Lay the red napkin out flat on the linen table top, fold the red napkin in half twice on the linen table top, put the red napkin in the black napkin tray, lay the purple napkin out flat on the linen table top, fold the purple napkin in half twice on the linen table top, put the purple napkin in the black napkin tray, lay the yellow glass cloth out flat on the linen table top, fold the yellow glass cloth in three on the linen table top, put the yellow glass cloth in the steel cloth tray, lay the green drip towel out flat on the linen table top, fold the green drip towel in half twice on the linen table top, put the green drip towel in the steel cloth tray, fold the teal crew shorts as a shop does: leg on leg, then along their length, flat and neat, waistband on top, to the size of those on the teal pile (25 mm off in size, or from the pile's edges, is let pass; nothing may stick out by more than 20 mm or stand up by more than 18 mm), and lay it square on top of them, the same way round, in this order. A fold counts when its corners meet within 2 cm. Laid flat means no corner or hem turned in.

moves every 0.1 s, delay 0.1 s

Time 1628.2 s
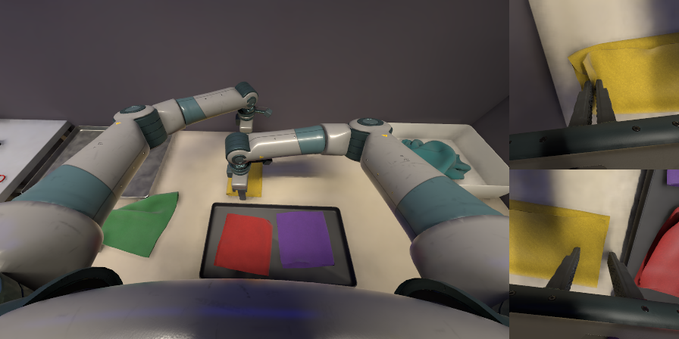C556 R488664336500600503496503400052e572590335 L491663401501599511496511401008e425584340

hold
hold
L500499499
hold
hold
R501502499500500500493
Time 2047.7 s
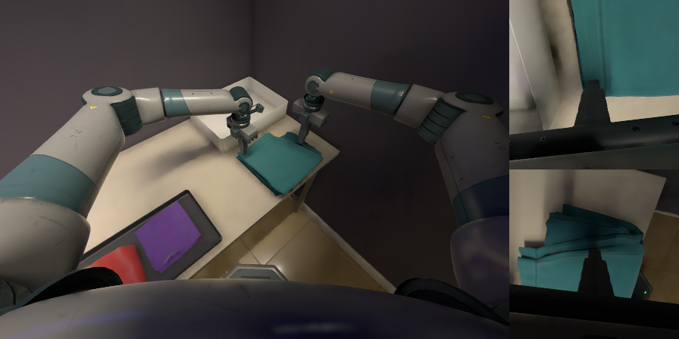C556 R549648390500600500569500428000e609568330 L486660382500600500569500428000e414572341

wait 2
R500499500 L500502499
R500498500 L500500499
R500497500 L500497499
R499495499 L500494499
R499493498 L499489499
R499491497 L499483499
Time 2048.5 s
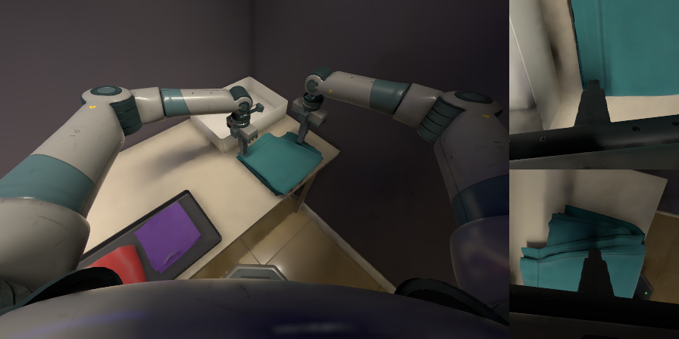C556 R548648391500600500569500428000e608567330 L486659382500600500569500428000e414572341

R500490496 L499478499
R501488494500500500540 L500474498500500500540
R501484490503500503540 L504467493502500502540
R502479485507500506540 L510461486504500503540e506476505
R504475481509500508540 L518460476505500504540
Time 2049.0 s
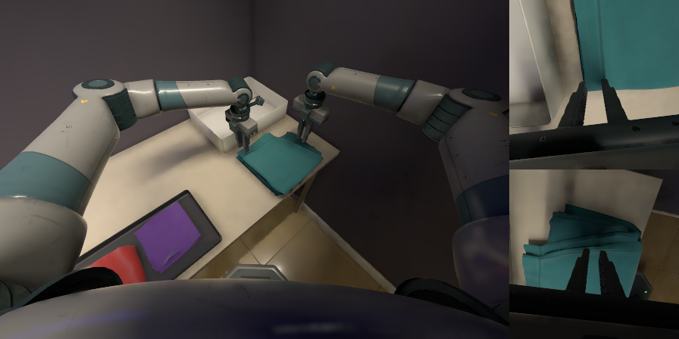C556 R549643389499600501569501428034e610565329 L486651382500600500569501428040e413567341

R505474478509500508540 L524462470505500505540
R504478480507500506529 L523470469504500504521
R503484484505500505500e520493486 L518478474503500503500
R501490491 L510487484
R499495495 L504493492
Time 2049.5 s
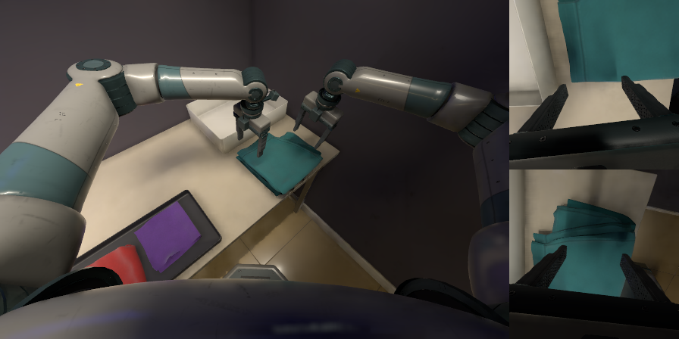C556 R550635382490599513568516429101e623563321 L494637372494600508569510428100e417558344

hold
L500499498
hold
hold
hold
R500498498 L503502508499500499484
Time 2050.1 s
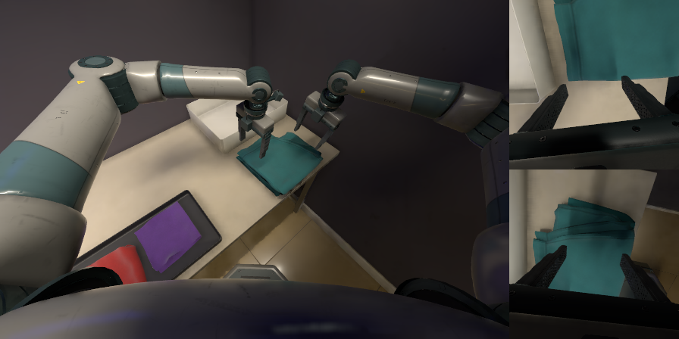C556 R550634381488598513568518429101e625562320 L496636370493599508569510428100e418557344

R502498496501500500500 L507506518499500499460
R504497494501500501500 L513512532497500498467
R507497491502500502500 L518517542497500497460
R510497488502500502500 L521521549496500496460
R512497485503500502500 L522524550496500495478e544519502
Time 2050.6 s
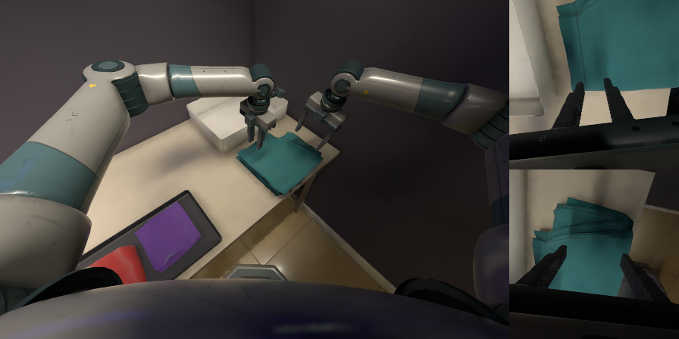C556 R552633379487598514568519429101e628562318 L500639379495600504569507428022e424560345

R512496484503500502500 L521526545497500496500
R512495483503500503500 L518525541499500497500
R513494482503500503500 L515526533
R514494481504500504500 L512525527
R513494483504500503500 L507523517
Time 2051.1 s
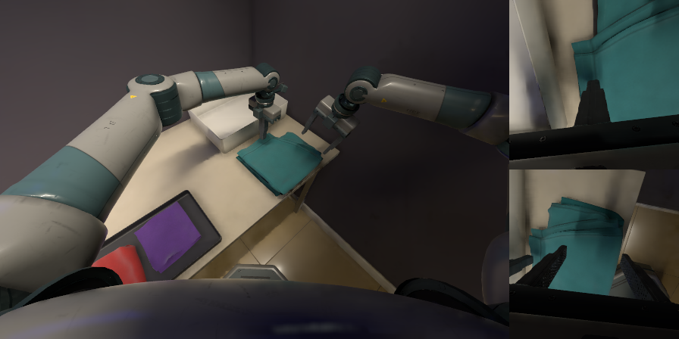C556 R557632373484597519567524430101e636562310 L508650397500600499569499428000e442568345

R511494485503500503500 L504519509
R507495488502500502500 L500515503
R505496491502500502500 L499513500
R503497493 L498509500
R503498495501500501500 L499507499
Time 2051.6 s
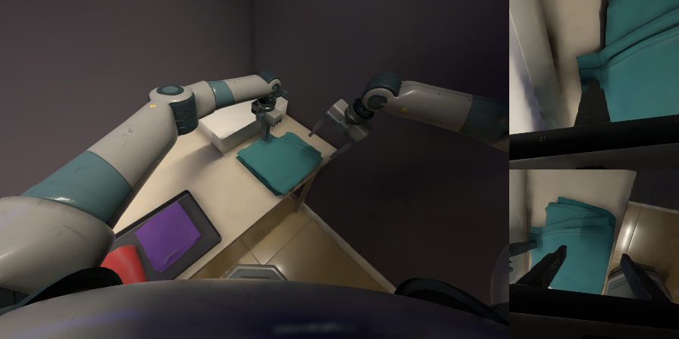C556 R561630368480595523566530432101e643562302 L510658402500600500569500428000e449573344

R502499497501500501500 L499504499
R501499497501500501500 L499503499
hold
hold
hold
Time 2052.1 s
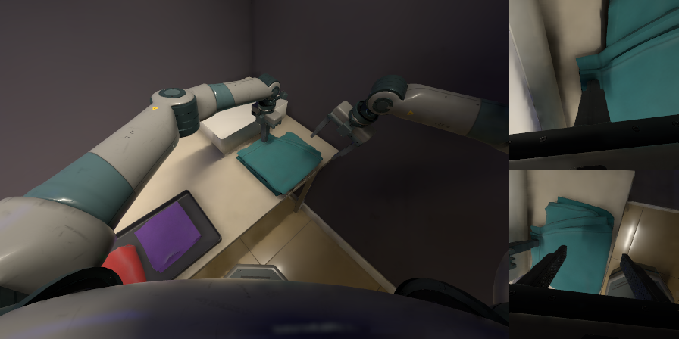C556 R563630367479595524566532432101e645562299 L510660402500600500569500428000e450574344

L499500499
hold
L500499500
hold
L501500501
L502500501
L502500502
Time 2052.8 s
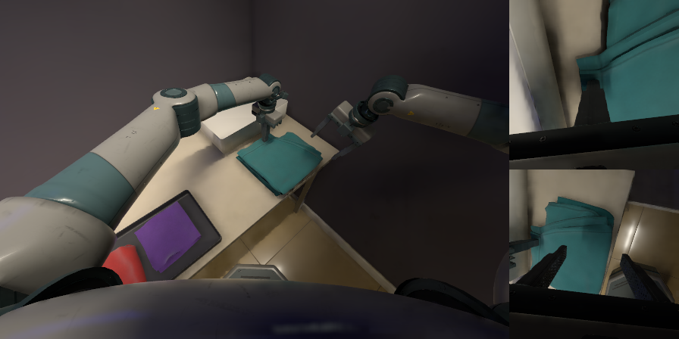C556 R563630367479595524566532432101e645562299 L510660403500600500569500428000e451574343

L502500501
L502500501
hold
hold
L500500499
